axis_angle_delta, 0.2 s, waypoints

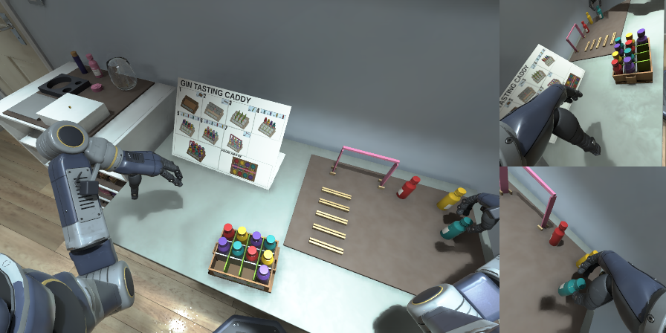R 477 -562 106, 1 1 -100, 99 -11 0, 38, tips 14 21 125, 24 73 126, 7 73 126, -10 40 66, -21 39 59. L 428 299 183, 0 0 -100, -50 87 0, 96, tips 15 12 123, 21 -106 124, 4 -106 125, -13 -107 122, -28 -104 102. Base. Camera 109 8 710, 63 8 -78, 12 -99 0

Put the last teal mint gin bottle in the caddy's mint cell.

right position: 0.0 0.0 0.0; gripper: 3.8; thumb: 0.0 0.0 0.0; index: 0.0 0.0 0.0; middle: 0.0 -0.1 0.0; ring: 0.0 0.0 0.0; little: 0.0 0.0 -0.1
left position: 0.0 0.0 0.0; rotation: -0.66 -0.74 0.16 0.1
base: 0.0 0.0 0.0
